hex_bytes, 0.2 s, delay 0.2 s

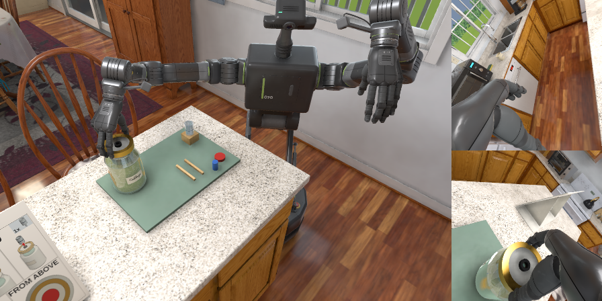R -335 642 720, 0 100 -1, -29 -1 -96, 87, tips 15 -5 125, 24 97 125, 6 97 125, -10 43 56, -22 42 51. L 357 455 664, 0 100 0, 12 0 99, 96, tips 15 12 123, 21 -106 124, 4 -106 125, -13 -107 122, -28 -104 102. Base. Camera 832, 0 68 73, 100 0 0

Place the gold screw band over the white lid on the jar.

8007FD80D80A7F9BF54148008277F37FF7F38008007F3800800800800800800800800800800800800800000800800800800800800800800800800800800800800800800800800
